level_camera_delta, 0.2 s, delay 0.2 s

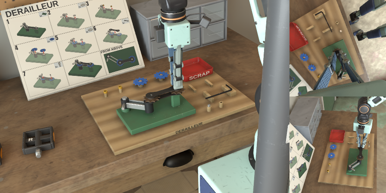R 38 561 958, -1 100 0, 24 0 -97, 14. Base. Camera 1555, -5 53 84, 100 9 0

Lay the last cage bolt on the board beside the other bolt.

R499500500500568499486 B500500500
